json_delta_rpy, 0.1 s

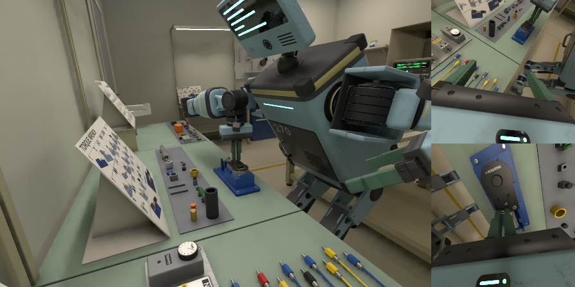R 316 -49 85, 0 -1 -100, 99 -15 1, 7. L 274 405 195, 34 -75 -58, -91 -41 0, 110. Base. Camera 631 651 368, -31 -91 -28, -94 34 -6

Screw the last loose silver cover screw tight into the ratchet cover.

{"right": {"position": {"x": -0.5, "y": 1.0, "z": 0.0}, "rotation": {"roll": 0.2, "pitch": 0.1, "yaw": -10.0}, "grip": 0.00}}
